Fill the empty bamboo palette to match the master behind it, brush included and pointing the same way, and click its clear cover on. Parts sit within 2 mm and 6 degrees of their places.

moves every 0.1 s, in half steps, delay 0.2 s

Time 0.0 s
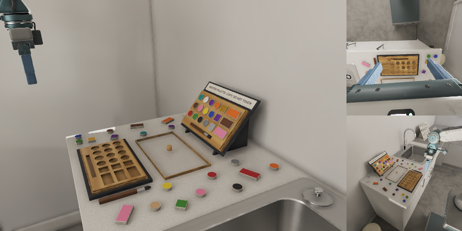C521 R403538424500600500452500588110e323461393

hold
B504500499
B514500498
B528500495
B542500493
B552500491
B559499489
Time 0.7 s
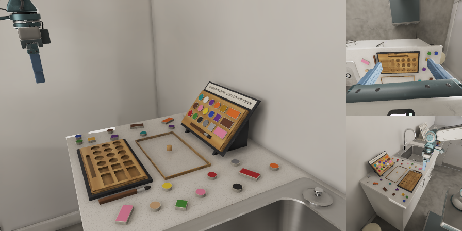C521 R412538428500600500453500588110e332461398

B563499488
B564499489
B561500492
B554500491
B544500492
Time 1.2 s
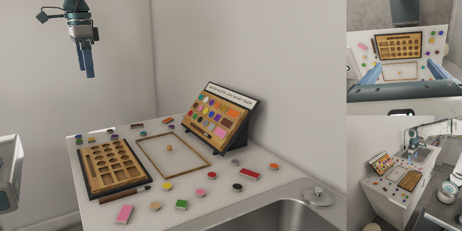C521 R443538439500600500457500590110e361461412

B531500493
B517500497
hold
hold
hold
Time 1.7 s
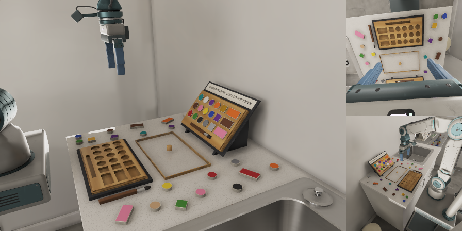C521 R456538443500600500458500591110e375461418

hold
hold
hold
hold
R500506500e500506500
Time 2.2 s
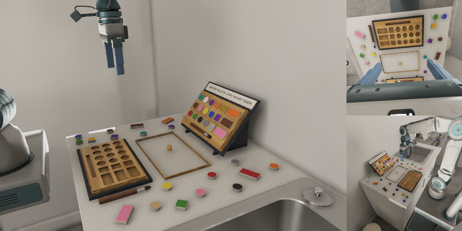C521 R456538443500600500458500591110e374461417

R500518500e500518500
R500532500e500534500
R500544500e500542500
R500554500e503544501
R500552500e503542501
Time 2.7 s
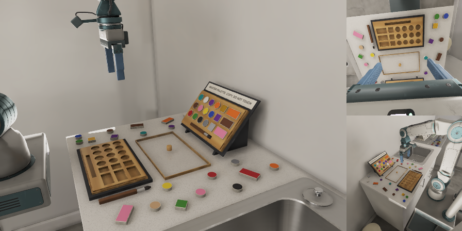C521 R456546444500600500458500591110e374467417

R500546500e500542500
R500542500e500542500
R500540500e500542500
R500540500e500542500
R500540500e500542500
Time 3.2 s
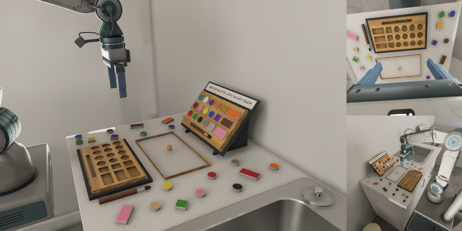C521 R456558444500600500458500591110e375478417

R500540500e500542500
R500542500e500542500
R500544500e500542500
R500542500e500542500
R500540500e500542500
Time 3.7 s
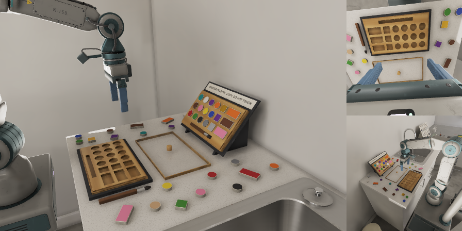C521 R456569444500600500458500591110e375489417

R500536500e497542499
R500526500e497540499
R500512500e497524499
hold
hold
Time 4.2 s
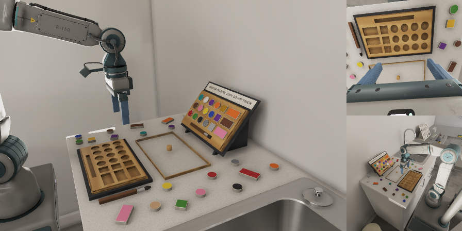C521 R456575444500600500458500591110e374499417

hold
hold
R502504506500500500497
R505506518500500500483
R509512535
R515518550500500500485
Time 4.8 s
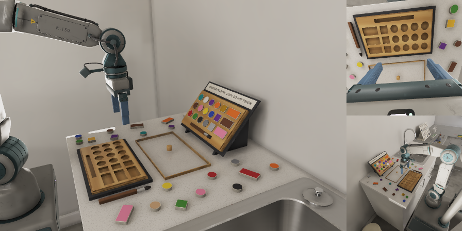C521 R456576445500600500458500591093e375498418

R518528565
R522534575500500500485
R522538579
R524540581500500500486
R522544582
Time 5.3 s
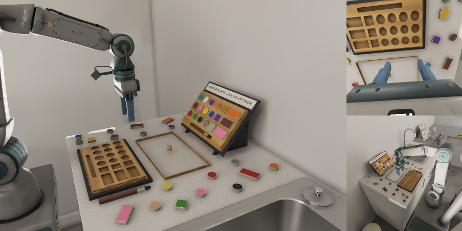C521 R461583462500600500458500591063e387500422

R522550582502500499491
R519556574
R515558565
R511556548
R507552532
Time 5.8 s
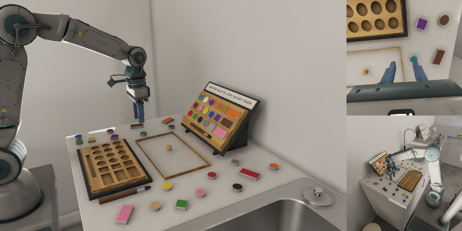C521 R466596482499600500458500591040e403505431

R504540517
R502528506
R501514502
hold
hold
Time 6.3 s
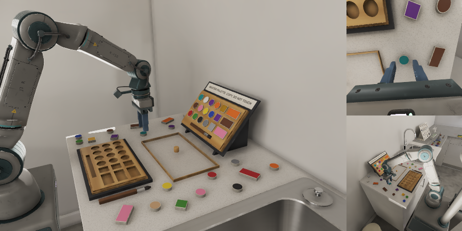C521 R467606487500600500458500591040e409507435

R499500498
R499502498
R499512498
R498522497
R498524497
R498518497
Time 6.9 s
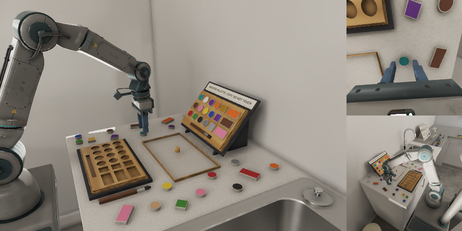C521 R467608486500600500458500591040e409508435

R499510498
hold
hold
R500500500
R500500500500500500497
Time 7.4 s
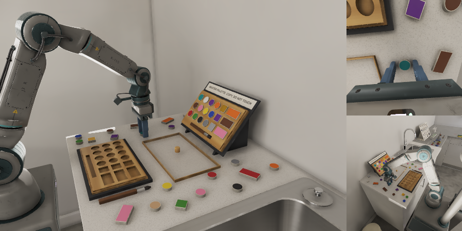C521 R466611486500600500458500591040e410508435

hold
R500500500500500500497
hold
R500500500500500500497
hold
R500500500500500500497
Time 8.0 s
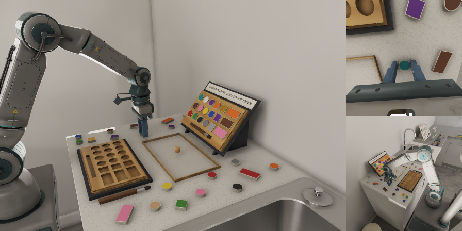C521 R466611486500600500458500591031e410508435

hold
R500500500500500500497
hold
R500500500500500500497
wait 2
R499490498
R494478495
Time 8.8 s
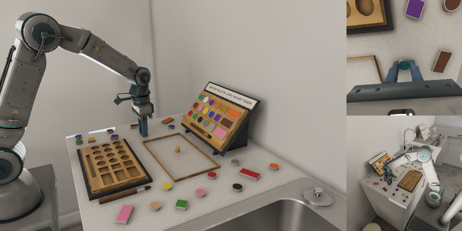C521 R466611486500600500458500591027e410508435

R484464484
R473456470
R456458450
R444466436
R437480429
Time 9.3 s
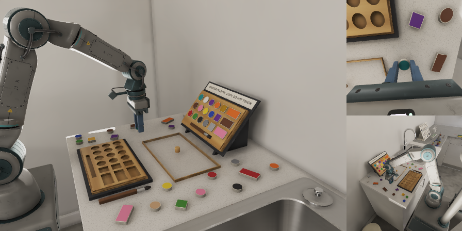C521 R459601478500600500458500591027e400504430

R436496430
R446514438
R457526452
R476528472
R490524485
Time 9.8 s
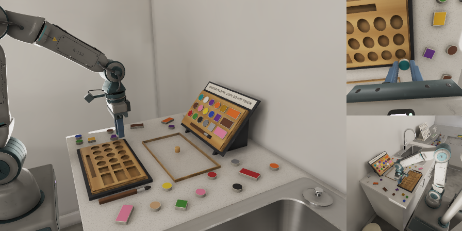C521 R446603463500600501458500591027e383499422

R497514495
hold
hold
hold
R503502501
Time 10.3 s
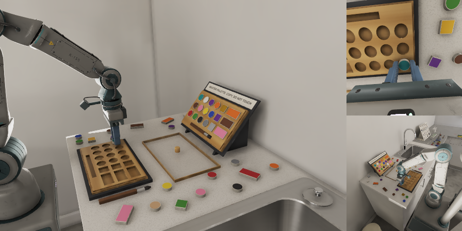C521 R445606462500600500458500591027e383499422

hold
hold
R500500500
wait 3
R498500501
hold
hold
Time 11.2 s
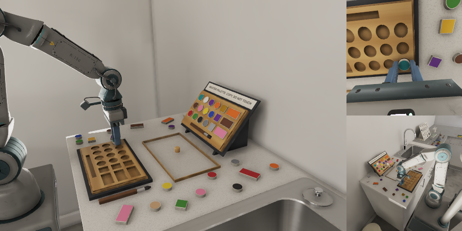C521 R445606462500600500458500591027e384499422

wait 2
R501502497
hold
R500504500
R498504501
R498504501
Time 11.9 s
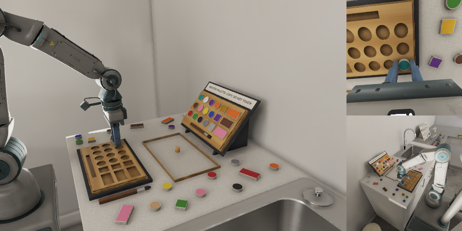C521 R445607462500600500458500591027e384499422

hold
hold
R498502501500500500508
hold
hold
hold
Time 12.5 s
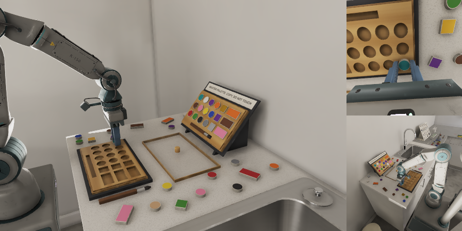C521 R445607462500600500458500591035e384499422

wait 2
R503494501
R511484505
R523476516
R539472529
R555476542
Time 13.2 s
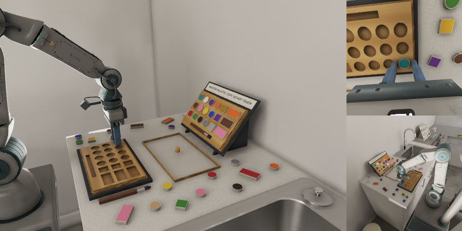C521 R447604463500600500458500591035e384499422

R566480552500500500505
R573486557
R575492558
R575496558500500500500
R575500558
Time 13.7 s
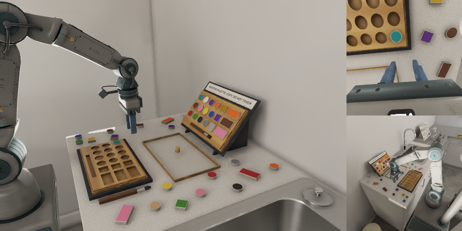C521 R464599477500600500458500591040e400503429

R575506558
R574510556
R573516554
R569520552
R560526546
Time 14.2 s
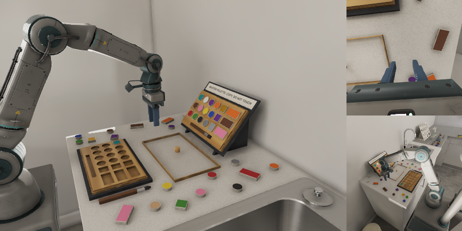C521 R483601492499600500458500591040e419514439

R546528536
R530526523
R515520512
R505512504
hold
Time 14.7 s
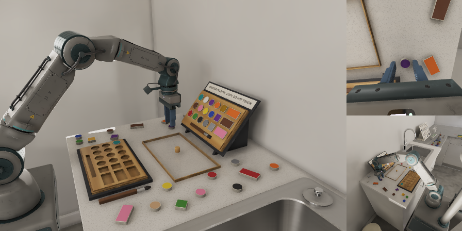C521 R494607500499600500458500591040e429523447

hold
hold
R500506500
R501512502
R501514502
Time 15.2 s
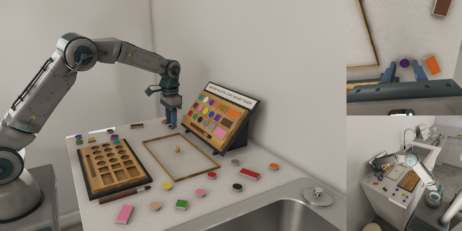C521 R494608500500600500458500591040e429524447

R501508502
R500504500
hold
hold
hold
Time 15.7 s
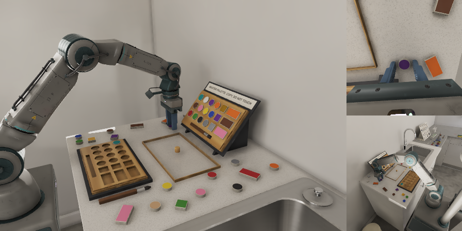C521 R494611500500600500458500591040e430524447

R500498500500500500497
hold
R500500500500500500497
hold
R500500500500500500497
hold
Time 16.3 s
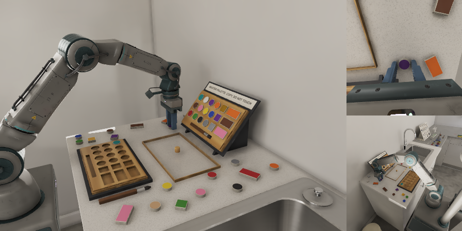C521 R494610500500600500458500591034e430524447

R500500500500500500497
hold
R500500500500500500497
hold
R499500498500500500497
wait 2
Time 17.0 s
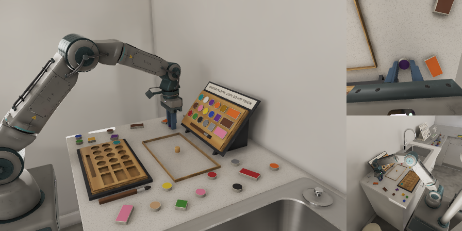C521 R494610500500600500458500591027e430524447

hold
R499490498
R496480493
R484470477
R470466460e471464464
R457462440
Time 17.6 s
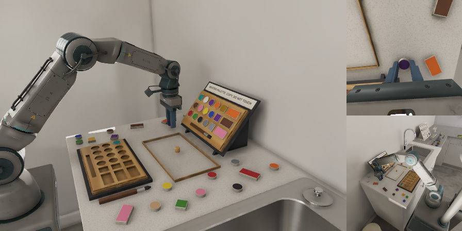C521 R492606497500600500458500591027e428522445

R445466426
R438474419
R437482417
R438488416
R435492416
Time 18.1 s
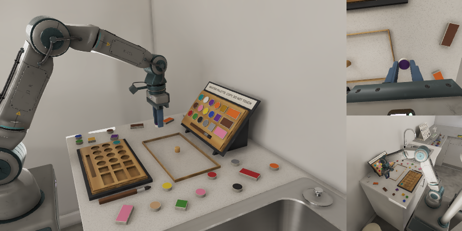C521 R479600480500600500458500591027e412509432

R434498414
R436502413
R437506415
R439510421
R445518433
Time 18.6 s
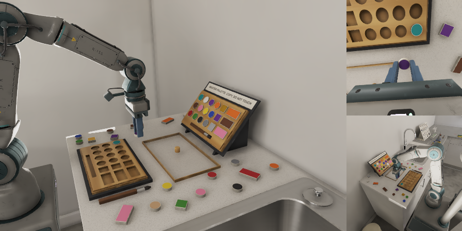C521 R462599457500600500458500591027e392501422

R456524445
R474524465
R489522481
R497514492
hold
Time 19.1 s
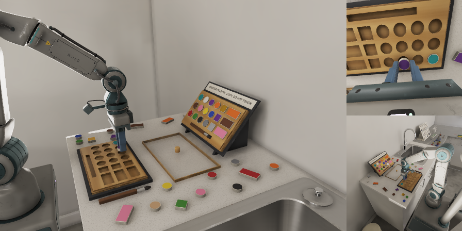C521 R453605445500600500458500591027e383499419

hold
hold
R502500503
R505502504
hold
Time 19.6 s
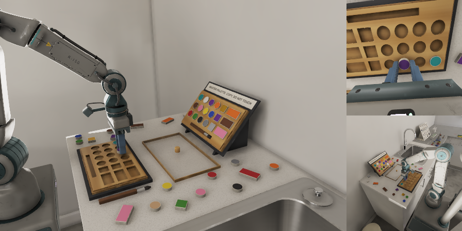C521 R453605445500600500458500591027e384499419

R503504501
R500504500
R500506500
hold
hold
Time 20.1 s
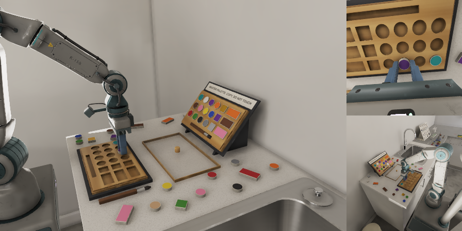C521 R454606445500600500458500591027e385499420

hold
R500500500500500500508
hold
hold
hold
hold
